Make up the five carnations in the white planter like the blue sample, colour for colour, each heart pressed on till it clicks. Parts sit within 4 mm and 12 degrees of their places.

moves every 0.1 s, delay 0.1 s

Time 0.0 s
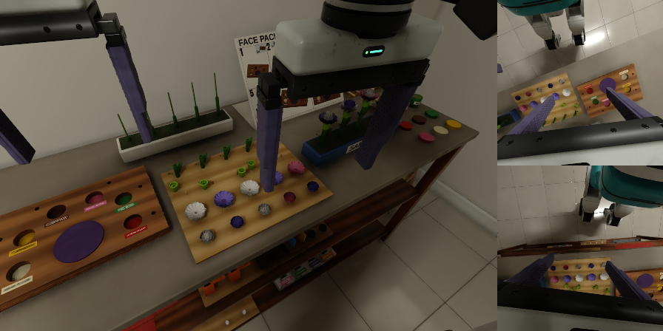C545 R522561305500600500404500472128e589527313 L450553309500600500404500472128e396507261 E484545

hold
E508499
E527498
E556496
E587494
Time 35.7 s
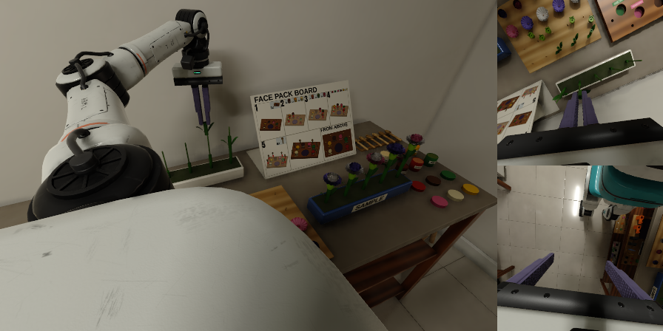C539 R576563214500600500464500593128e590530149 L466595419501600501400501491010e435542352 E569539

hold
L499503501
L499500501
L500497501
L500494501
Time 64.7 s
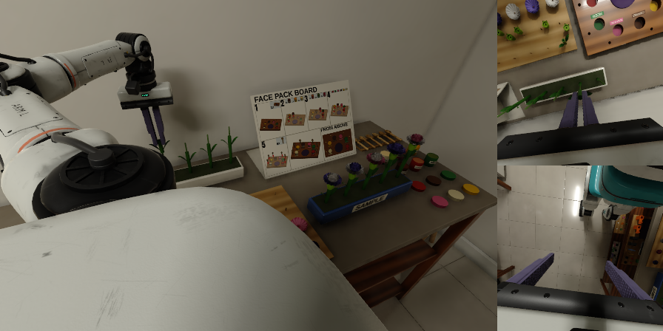C539 R576563214500600500464500593128e590529148 L432606406500600500403500474011e413538333 E569539

hold
hold
L500509500
L500519500
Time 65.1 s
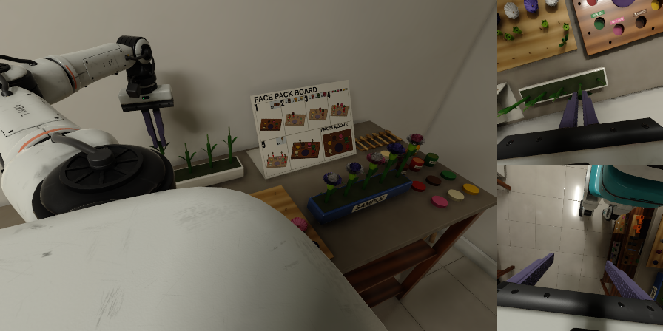C539 R576563214500600500464500593128e590529148 L432607406500600500403500474011e413539333 E569539

L500524500
L500525500
Re500500501 L499525499e501509501
L499524499e501509502
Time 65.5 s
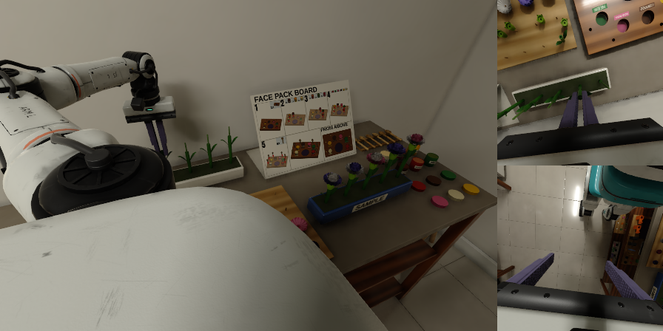C539 R576563214500600500464500593128e590529148 L432618406500600500403500474011e414542334 E569539

L499519499e501507501
L499513500500500500515
L499506500499500501509
hold
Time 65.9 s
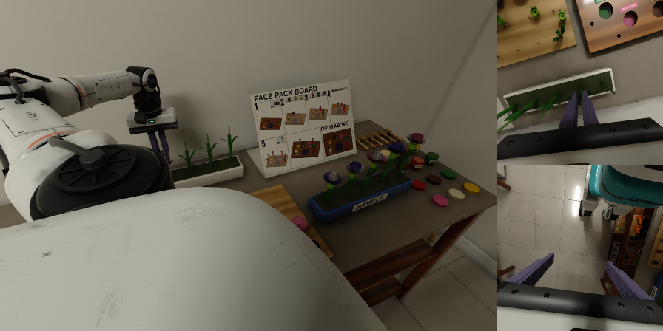C539 R576562214500600500464500593128e590529148 L432624406501600501403501474011e414543334 E569539

hold
L499502500
hold
hold
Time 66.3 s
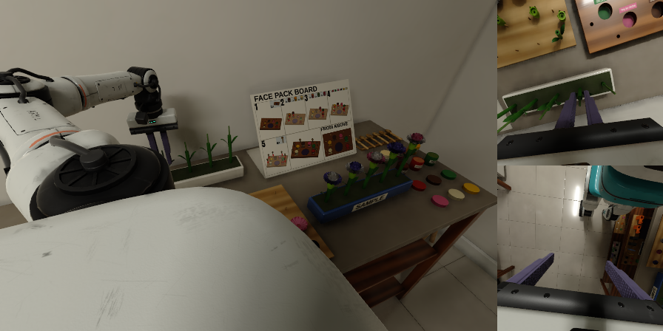C539 R576562214500600500464500593128e590529148 L432625406500600500403500474020e414543334 E569539

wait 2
L500489500
L501474500
L503463496500498500500
L505460489500495500500e492492490
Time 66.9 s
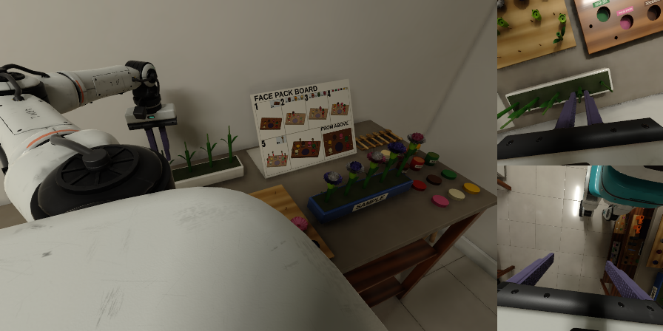C539 R576562213500600500464500593128e590529148 L432619405500600500403500474020e414541333 E569539

L511474478500490500500e488496484
L516494468500485500500
L519508463500482500500
L520515462499482499500
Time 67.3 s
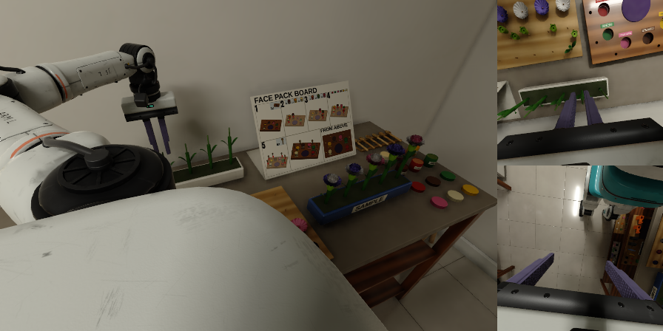C539 R576564214500600500464500593128e590530148 L438610394499600501410500457020e407539324 E569539

L520521463499482499500
L520526463499482499500e492507485
L520528463499482499500e493507486
L519528466500483499500e495506490
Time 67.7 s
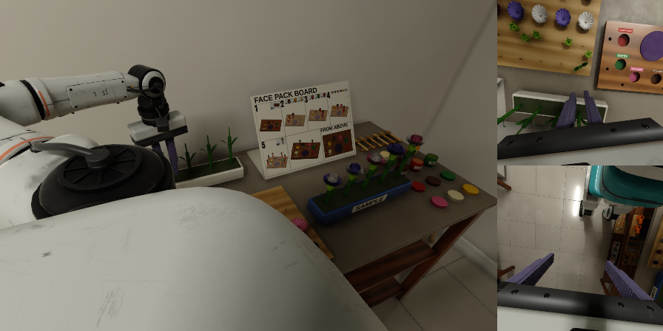C539 R576563213500600500464500593128e590530148 L447620378500600500425500434020e403540317 E569539

L515528472500487500500e496506494
L511529480500491499500e499506499
Re500501500 L506524490499495499500e501507501
L501516497
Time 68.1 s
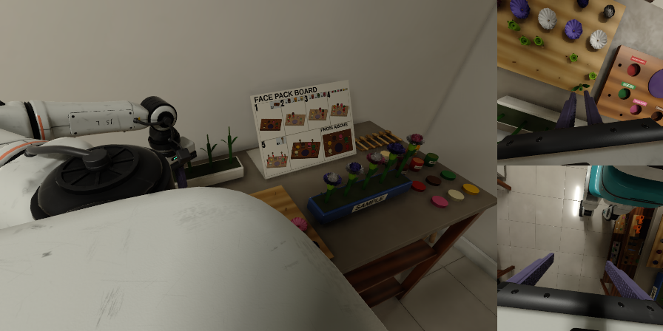C539 R576563213500600500464500593128e590529148 L453632367500600500438500421020e403542316 E569539

L500508500
L500503500500500500500
L500500500
hold
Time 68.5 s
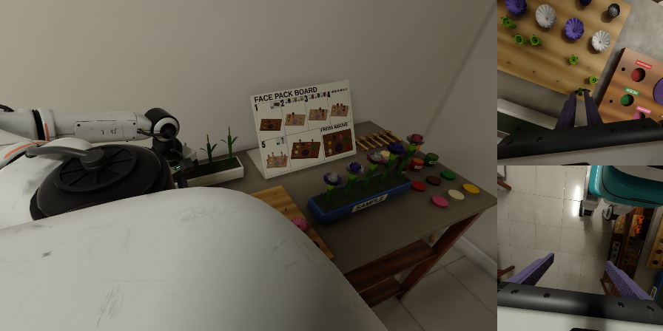C539 R576563214500600500464500593128e590529148 L453635367500600500439500421020e403543316 E569539

L500500500
L499506501
L498511501
L499512501
L499512501
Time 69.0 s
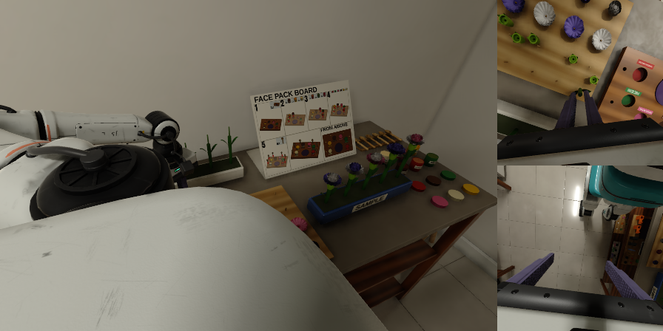C539 R576563214500600500464500593128e590529148 L452638367500600500439500421020e403544317 E569539

L500510500
L500507500
L500504500
Le500505499
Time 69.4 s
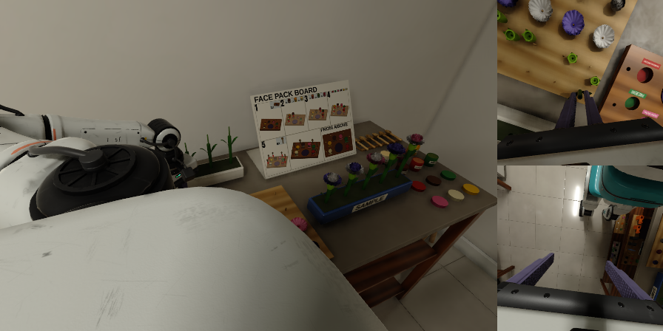C539 R576563214500600500464500593128e590529148 L452642367500600500439500421020e404545318 E569539

hold
L500500500500500500480
hold
hold
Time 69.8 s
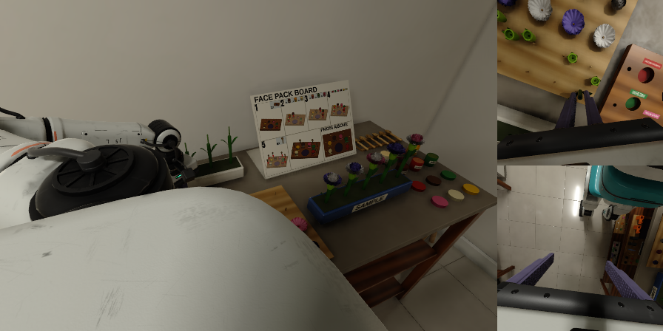C539 R576563213500600500464500593128e590529148 L452642367500600500439500421020e404546318 E569539

hold
hold
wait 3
L500490500
L499480502500501500500
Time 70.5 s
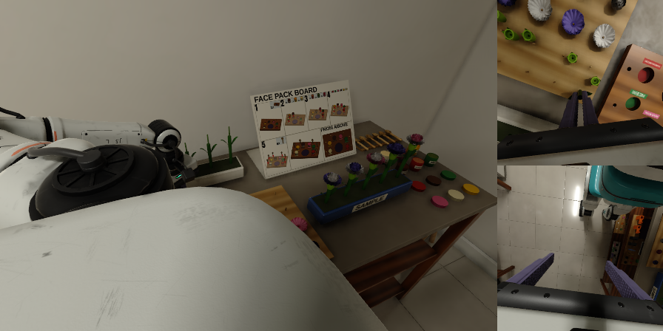C539 R576563214500600500464500593128e590529148 L452642367500600500439500421011e404545317 E569539

L492473508500504500500
L483470515500508500500e497493494
L475468522500512500500e497494495
Re500500499 L469467527500515500500e499492498
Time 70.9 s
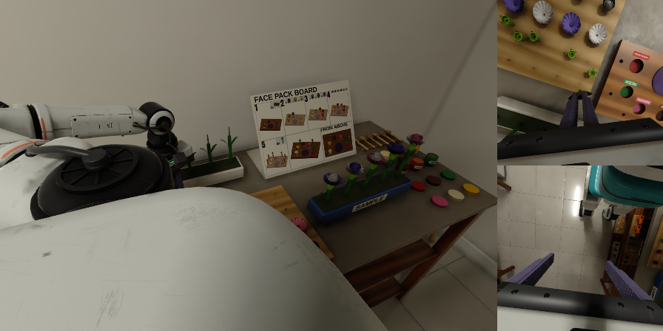C539 R576563214500600500464500593128e590529148 L448631371500600500434500425011e402542315 E569539

Re500501500 L467467528500516500500e501491502
L467467528500517501500e502494504
L467467528500517501500
L468467527500516501500
